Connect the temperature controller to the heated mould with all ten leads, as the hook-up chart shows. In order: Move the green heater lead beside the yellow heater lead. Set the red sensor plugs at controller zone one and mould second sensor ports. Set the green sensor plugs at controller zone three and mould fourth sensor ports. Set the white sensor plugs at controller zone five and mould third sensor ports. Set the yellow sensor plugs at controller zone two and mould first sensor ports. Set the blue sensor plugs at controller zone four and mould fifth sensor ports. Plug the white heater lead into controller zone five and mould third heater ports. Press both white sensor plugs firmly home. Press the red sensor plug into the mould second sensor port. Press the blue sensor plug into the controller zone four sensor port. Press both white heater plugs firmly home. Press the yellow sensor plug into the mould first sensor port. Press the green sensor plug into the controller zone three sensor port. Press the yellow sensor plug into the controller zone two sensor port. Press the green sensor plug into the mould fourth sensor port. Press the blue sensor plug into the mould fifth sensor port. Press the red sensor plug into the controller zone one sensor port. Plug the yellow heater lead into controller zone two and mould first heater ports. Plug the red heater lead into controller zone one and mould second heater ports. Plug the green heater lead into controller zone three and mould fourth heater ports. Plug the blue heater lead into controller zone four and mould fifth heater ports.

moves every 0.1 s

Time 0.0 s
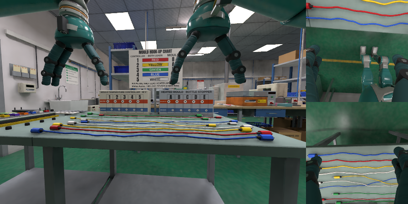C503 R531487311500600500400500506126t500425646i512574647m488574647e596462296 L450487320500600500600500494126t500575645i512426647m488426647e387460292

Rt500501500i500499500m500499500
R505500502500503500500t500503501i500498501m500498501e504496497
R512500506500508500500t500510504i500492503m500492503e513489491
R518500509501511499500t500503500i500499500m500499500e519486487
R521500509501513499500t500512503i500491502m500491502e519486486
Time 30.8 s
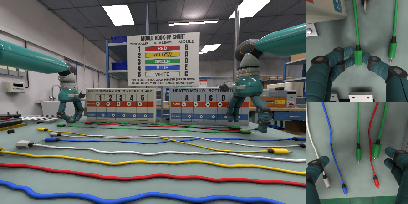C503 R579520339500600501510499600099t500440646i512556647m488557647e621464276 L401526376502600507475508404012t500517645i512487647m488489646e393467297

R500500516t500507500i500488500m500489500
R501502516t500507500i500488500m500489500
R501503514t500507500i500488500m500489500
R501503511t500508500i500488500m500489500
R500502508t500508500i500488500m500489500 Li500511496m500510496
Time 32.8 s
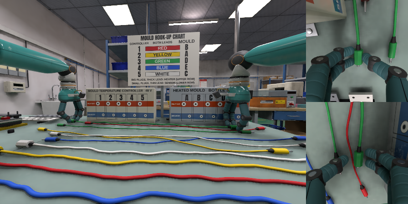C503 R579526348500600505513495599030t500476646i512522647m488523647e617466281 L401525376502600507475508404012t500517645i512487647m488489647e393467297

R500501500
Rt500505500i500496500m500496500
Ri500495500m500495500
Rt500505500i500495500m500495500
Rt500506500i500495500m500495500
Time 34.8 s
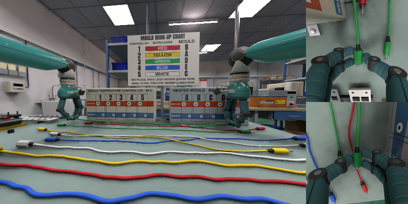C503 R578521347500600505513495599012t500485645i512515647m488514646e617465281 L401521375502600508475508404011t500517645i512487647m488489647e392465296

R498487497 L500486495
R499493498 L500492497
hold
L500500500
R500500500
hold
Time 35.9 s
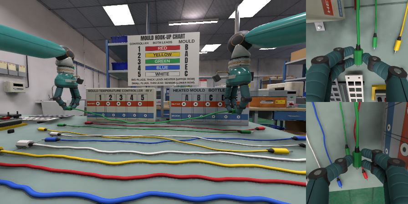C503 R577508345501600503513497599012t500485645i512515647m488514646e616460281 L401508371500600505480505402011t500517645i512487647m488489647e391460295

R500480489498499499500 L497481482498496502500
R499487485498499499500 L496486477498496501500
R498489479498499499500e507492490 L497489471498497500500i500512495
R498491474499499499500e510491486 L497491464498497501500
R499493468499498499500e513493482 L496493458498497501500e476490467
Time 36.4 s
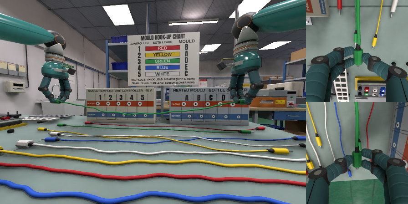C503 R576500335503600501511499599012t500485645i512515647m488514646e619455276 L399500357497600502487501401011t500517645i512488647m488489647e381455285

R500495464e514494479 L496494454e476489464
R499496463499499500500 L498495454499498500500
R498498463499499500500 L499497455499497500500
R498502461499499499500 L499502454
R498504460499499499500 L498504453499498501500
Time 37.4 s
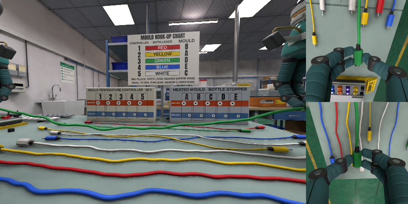C503 R574501296505600500507500600012t500485645i512515647m488514646e632450253 L396501311494600500493500400011t500517645i512488647m488489647e365447244

R498518480 L500517481
R498525485 L500524484
R498529490500500500500 L500529488
R498530493 L500531492
R498525495 L499526495
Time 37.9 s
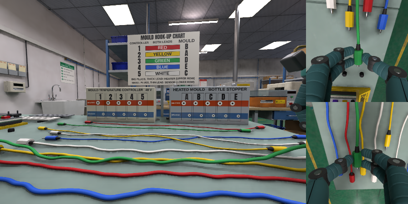C503 R573515288505600500507500600012t500485645i512515647m488514646e634453250 L396515303495600500493499400011t500517645i512488647m488489647e365446237

R499514497 L499513498
Re499497501
Le499500500
hold
L500501500
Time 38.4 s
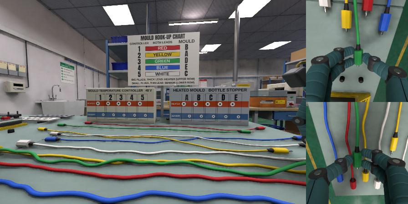C503 R573519287505600499507500600012t500485645i512515647m488514646e634454250 L396519302495600500493499400011t500516645i512488647m488489647e365447237

hold
hold
R500505500 L499506500
R500509501 L498511500501499500500
R499511501 L499512500
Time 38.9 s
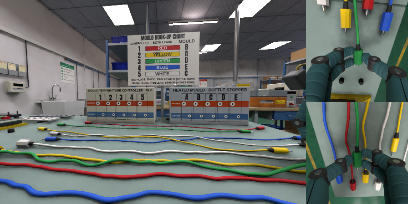C503 R573521288505600499507500600012t500485645i512515647m488514646e634454250 L395521302495600500494500400011t500516645i512488647m488489647e365447237

R499510500 L499510500
R500508499 L499508500
R501505500 L499505500
L500502500
hold
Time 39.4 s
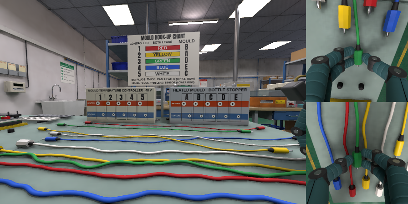C503 R573524288505600500507500600012t500485645i512515647m488514646e634456251 L395525302495600501494500400011t500516645i512488647m488489647e365447238

R500500500
hold
Rt500511496i500491497m500492497 Lt500489496i500509497m500508497
Rt500504499i500497499m500497499 Lt500496499i500503499m500503499
Rt500499500i500501500m500501500 Lt500501500i500499500m500499500
Rt500498500i500502500m500502500 Lt500502500i500498500m500498500
Rt500497500i500503500m500503500 Lt500503500i500497500m500497500
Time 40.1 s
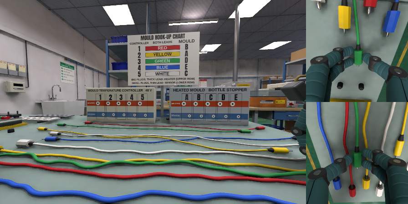C503 R573524288505600500507500600016t500483646i512517647m488516647e634456251 L395525302495600501494500400015t500518645i512486647m488487647e365447238

Rt500496500i500504500m500504500 Lt500504500i500496500m500496500
Lt500506500i500492500m500492500
Rm500503500 Lt500502500i500494500
Rt500499500
Rt500499500
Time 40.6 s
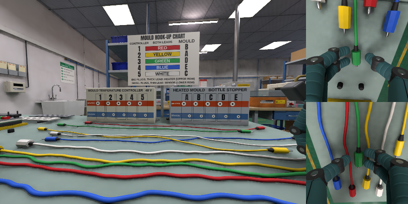C503 R573524288505600500507500600024t500479646i512520647m488520647e634456251 L395525302495600501494500400027t500523645i512479647m488479647e365447238

R500499500 Li500500499
R500495500 L500495500
R500489499 L500489500
R500481500 L500480500
R500477501 L499476500
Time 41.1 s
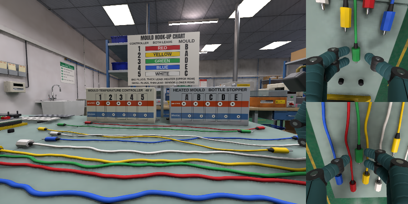C503 R573520288505600500507500600025t500479646i512520647m488520647e634454250 L395520302495600501494500400027t500522645i512479646m488479647e365446237

R500485501 L499483500
R500495501
hold
hold
R504494510500498499500 L507495512t500504500i500495500m500496500
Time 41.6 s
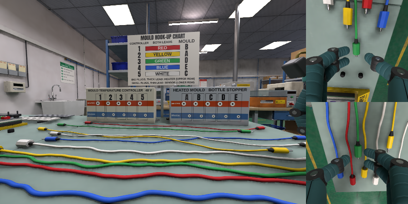C503 R573516288505600500507500600025t500479646i512520647m488520647e634453250 L395516302495600501494500400027t500522645i512479646m488479647e365446236

R508489520500496499500 L515489523499501499500
R512487527501496499500 L519487529t500512500i500488500m500488500
R514487529501495499500e497497505 L519487530499500499500t500503500i500497500m500496500
R516489532501494499500 L520491531499500499500t500509500i500491500m500490500
R517494536501494499500t500501500i500499500m500499500 L521496533498500499500t500503500i500497500m500497500e510507543
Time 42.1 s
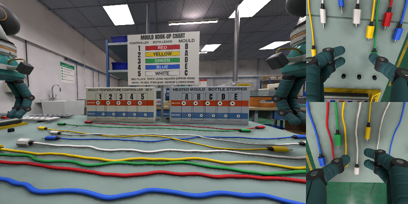C503 R579509302507600501498499600025t500479646i512520647m488520647e632452253 L404509317497600499493499400044t500531646i512470646m488470647e366450254

R522499542501493499500 L523500536t500512500i500488500m500489500e514506545
R527503546502492499500 L525503538498501499500t500503500i500497500m500497500e517508544
R528506545502492499500 L525505537498501499500t500510500i500490500m500490500
R526505545502492499500i500499500 L524505536499501499500t500503500i500497500m500496500
R523506542502492499500 L520507534499501499500t500511500i500489500m500489500
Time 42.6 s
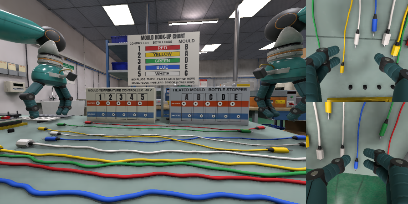C503 R593510326508600504484497599023t500480646i512520647m488519647e629456261 L417511336498600495492495400066t500542646i512459647m488459647e376455278

R519508538502492500500 L517508532499501499500t500503500i500496500m500497499
R515509532502494500500 L513508527499500499500t500510500i500489500m500490499
R511509526502495499500 L508508523499500500500t500504500i500496500m500496500
R507510521502496499500 L505509519499500500500t500512500i500489500m500488500
R505511518502497500500 L504510516499500500500t500503500i500497500m500497500
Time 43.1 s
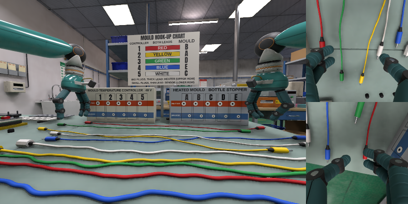C503 R600515342507600507473495596023t500480646i512519647m488519647e625460270 L423515350500600492492492401086t500552646i512449647m488449647e386459291

R504511515502498500500 L503511513t500510500i500490500m500490500
R502510511 L502510509499501501500t500514500i500485500m500485500
R501506506501499500500 L501506505t500513500i500484500m500484500
L500502502500500500500t500511499
hold
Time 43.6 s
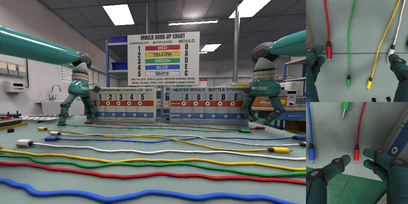C503 R601519347507599509471494595023t500480646i512519647m488519647e624462272 L424519354499599490491490401121t500569646i512430647m488430647e390462295

Lt500502500
hold
hold
R500504501 L497502502501501500500
R500508502500501501500 L495504505501503500500
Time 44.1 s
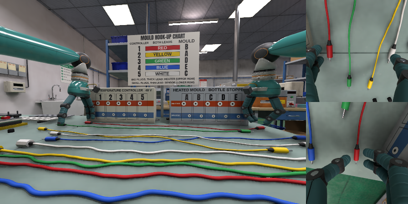C503 R601520347507599509471493595023t500480646i512519647m488519647e624463272 L424520355499600491490491401124t500571646i512429647m488429647e390462294

R500511501 L496507504
R500510500 L499509502e501500501
R501508499 L500508500
R501507499 L500504500
R500506500 L500503500
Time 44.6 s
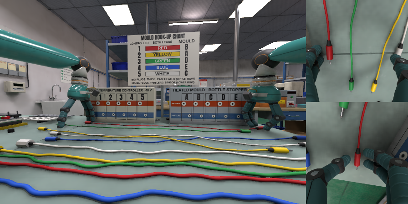C503 R602525347506599509472493596023t500480646i512519647m488519647e624465272 L423523356499600491488491401124t500571646i512429647m488429647e390463295

R499504501
hold
hold
L500501497
L500501494
L500500492
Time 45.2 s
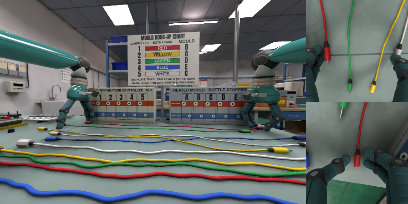C503 R602525347506599509472493596023t500480645i512519647m488519647e624465272 L423524355499600491488491401124t500571646i512429647m488429647e389463294

L500500491
L499500492
L499500493
Rt500501500 L500500494
L500500495
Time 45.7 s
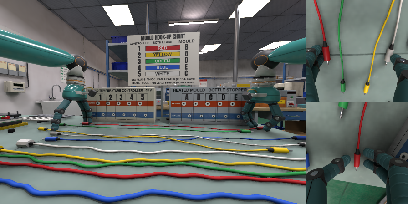C503 R602525347506599509472493596023t500480645i512519647m488519647e624465273 L423524350499600491488491401124t500571646i512429647m488429647e386462291

Li500501500
hold
hold
hold
L499496501t500498500i500501500m500501500
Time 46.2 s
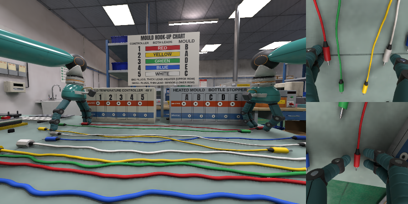C503 R602525347506599509472494596022t500480645i512519647m488519647e624465273 L423524350499600491488491401124t500571646i512430647m488429647e386462291

R500502501501501500500t500504500i500495500m500496500 L499491502t500491502i500506502m500507502
Rt500505500m500495500 L501490503502501500500t500493500i500507500m500507500
Rt500505500i500494500m500495500 L504493503504502501500t500490499i500510499m500510499
R500502501t500505500i500494500m500495500 L505494505506503502500i500508499m500509499
Rt500504500i500494500m500495500 L505495508507503502500t500494499i500509499m500510499
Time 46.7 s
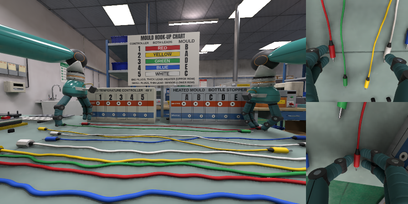C503 R602525348506599509473493596011t500485645i512513647m488514647e624465272 L424520351497600496486496401101t500560646i512441647m488441647e385460290

Rt500504500i500494500m500495500 L504498510506503501500t500495500i500511500m500511500
Rt500499500i500499499m500495500 L503500511505504501500t500494500i500511500m500512500
Rt500499500i500500499m500495500 L503502512505504501500t500493500i500512500m500512500
Rt500501500i500497499m500499500 L503502513505503502500t500492500i500512500m500512500
Rt500507498i500493498m500497498 L502502513504502502500t500492500i500512500m500512500
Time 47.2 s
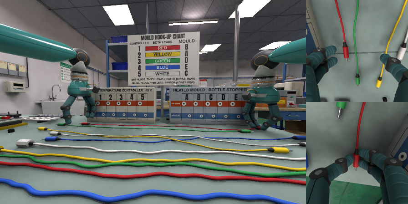C503 R601525348506599509473493596007t500486645i512511647m488509647e624465272 L425519358495600507480506402076t500551646i512457647m488457647e387461292

L502502513503501501500t500492500i500512500m500512500
Ri500495498 L502503511502501501500t500492500i500512500m500512500
L502503509t500492500i500512500m500512500
Rt500505498 L501503507t500489500i500512500m500512500
Ri500495498m500496499 L500504505t500488500i500505500m500505500
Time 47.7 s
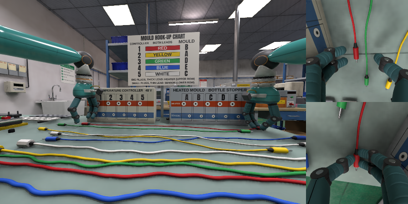C503 R601525348506599510473492596005t500488645i512510647m488510646e624465273 L426520363493599511478509403045t500538646i512474647m488477647e389462294

Lt500488500i500506500m500504500
L500502502t500488500i500504500m500501500
Lt500497499i500503499m500502499
Lt500491497i500510497m500507498
Lt500489496i500511497m500508497
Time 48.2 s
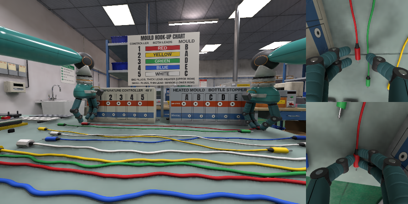C503 R601525348506599510473493596005t500488645i512510647m488509647e624465272 L426521363493599511478509403024t500524645i512482646m488484646e390462294

L500504501500499499500t500483494i500514496m500511496
L499507501501500499500t500484494i500512496m500511496
L499509501501500500500t500505504i500492503m500491503e499500499
L500508501m500488504
L500507500m500488504
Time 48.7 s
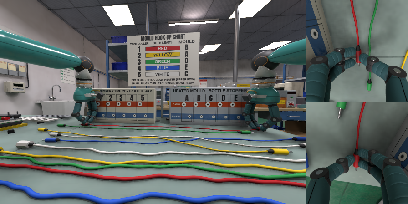C503 R601526348506599510473492596005t500488645i512509647m488509647e624465272 L426525364494599512478510403011t500515644i512487645m488488645e389463294

L500506500m500493502
Lm500495501
hold
Lm500496501
Lt500502501m500495501
Lt500503501
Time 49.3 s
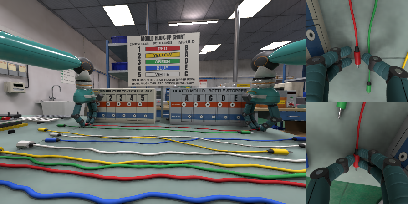C503 R601526348506599510472492596005t500488645i512510647m488509647e624465272 L426526364494599512479510403019t500518645i512482647m488482647e389464294

L499502501
Lt500497501i500505500m500503500
L499502501500501500500t500496501m500505500
Lt500496500i500506500m500506500
Lt500494500i500506500m500506500
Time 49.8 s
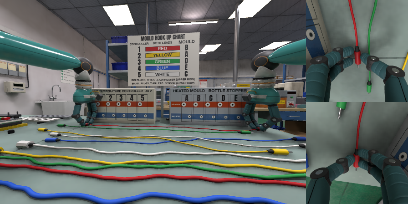C503 R601526348506599510472492596005t500488645i512509647m488509647e624465272 L426526364494599512478510403010t500514646i512487647m488487647e389464294

Lt500494500i500506500m500506500
Lt500497500i500503500m500506500
Lt500501499i500501499m500506499
Lt500493497i500507497m500505497
hold
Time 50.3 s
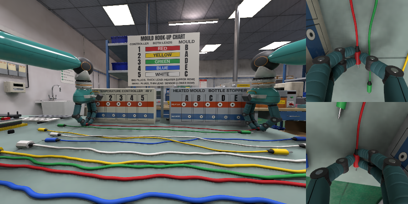C503 R601526348506599510472493596005t500488645i512509647m488509647e624465272 L426526364494599512478510403005t500512645i512490647m488491647e389464294

Li500505498m500502498
Lm500503499
hold
R501498500 L500499500
R501495499 L500495500
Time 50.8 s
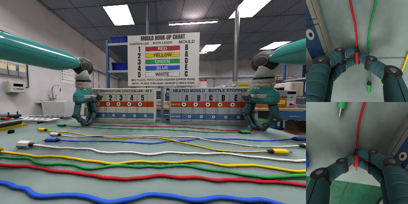C503 R602526348506599509472493596005t500488645i512509647m488509647e624465272 L426526363494599512478510403004t500511646i512489647m488490647e389464294

R500492499 L500491499
R499489498 L501488497
R497486498 L502486495
R496485497 L502486495
R497490498 L501491497
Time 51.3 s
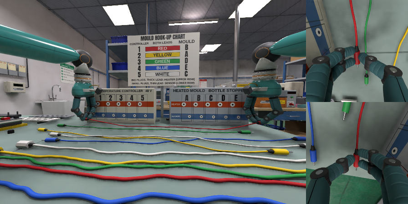C503 R600519346506599510472492596005t500488645i512509647m488509647e624463271 L426519362494599512478510403004t500511646i512489647m488490647e388461293

hold
hold
hold
R496498500500497500500 L502498500500503500500
R491496500500493499500 L503495500499507501500
R488495501499492499500 L503494500499510501500
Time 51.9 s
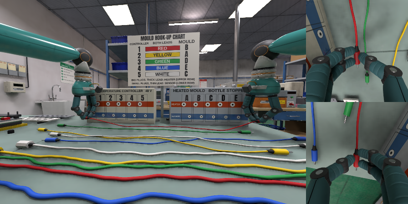C503 R599518346506599510470493595005t500488645i512509647m488509647e624463272 L427518362494599512475510404004t500511646i512489647m488490647e388461293

R487495502499492500500i500494498 L503495499500511501500
R486495501500491500500 L503495499500511501500
R486495501500490499500 L503494499499511501500i500506498m500505498
R485495501499490499500 L504495499499512500500
R485495502499489500500 L504495499500512500500
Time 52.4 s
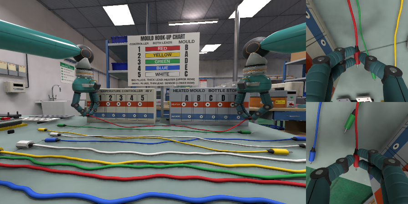C503 R591515347506599510452494588004t500488645i512509647m488509647e622462275 L429515361495599512453508412004t500511646i512489647m488490647e389460293

R485496502500489500500 L504496500500513501500
R485497501500489499500 L504496500499513501500
R485498501499489499500e495497507 L504497500499514501500e502496502
R485498501499488500500e494497507 L504497500499514501500
R485498502499488500500e494499507 L504497499499514501500
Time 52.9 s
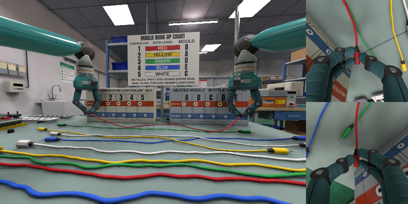C503 R583513348505599510434496575004t500488645i512509647m488509647e619461278 L431512361497599512432506427004t500511646i512489647m488490647e389458294

R485499502500488499500 L504498499500515501500
R485499501500487499500 L504499500500515501500
R485498500499487500500 L503499500499515501500
R484498501499487500500 L503499500499515501500
R485499502500487499500 L504499501499515501500
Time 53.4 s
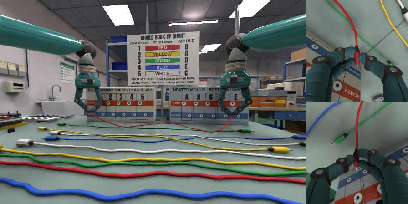C503 R575512349503599510418497558004t500488645i512509647m488509647e615461282 L433511361498599512415504448004t500511646i512489647m488490647e390459294

R485500501500487499500 L504500501499516501500
R485500501499487499500 L504500500499516501500e502497501
R485499501499487500500 L503500500500515501500
R484500502499487500500 L504500500500515501500
R484503501499487499500 L504502499499516501500
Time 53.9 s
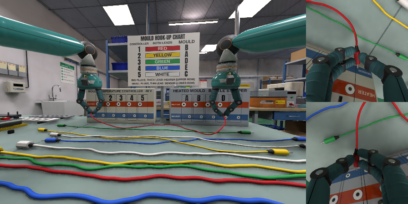C503 R566513349502600509407499536004t500488645i512509647m488509647e611462286 L435512361499599511403502475004t500511646i512489647m488490647e391459295

R483502501500486499500 L505501500499517501500
R482503501500485499500 L504504499499517501500
R480505502500484499500 L505506499499518501500
R481506502499486499500 L504506500499517501500
R484506502499488500500 L503505501500514501500
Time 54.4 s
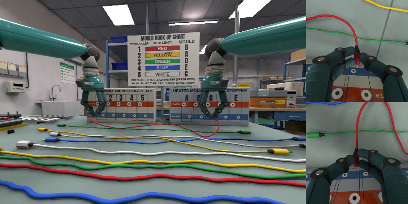C503 R556515350502600509400501509004t500488645i512509647m488509647e606464290 L437514361501600509400500507004t500511646i512489647m488490647e392461296

R489505501500492500500 L503505500500509501500
R494505501500495500500 L502505500500506500500
R497504502 L501504501500503500500
R499503504 L500503503
R500502505 L500503505
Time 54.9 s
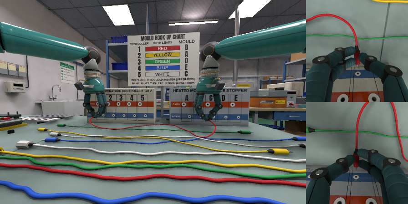C503 R553517351501600508400501500004t500488645i512509647m488509647e604465292 L438517361501600509402499517004t500511646i512489647m488490647e393462297

R500503506 L501503507
R501502507 L501502507
R501501506 L500501507
R501500504
hold
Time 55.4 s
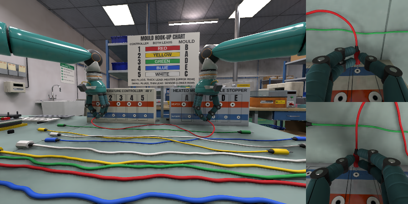C503 R553518354501600508400501501004t500488645i512509647m488509647e602466293 L438518365501600509402499517004t500511646i512489647m488490647e395463298

L500500500
hold
L500500501
R499498502500502500500 L501500502500502500500
R499497504501503500500 L501499503500503500500
R499498504 L501499503
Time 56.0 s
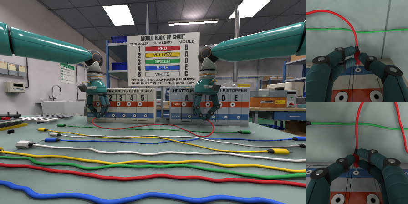C503 R553517355501600509400501503004t500488645i512509647m488509647e601465294 L438517365501600509402499520004t500511646i512489647m488490647e395463299

R500499503 L501499503
hold
hold
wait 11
R501501501499500501500 L499500500
L499501500499501501500
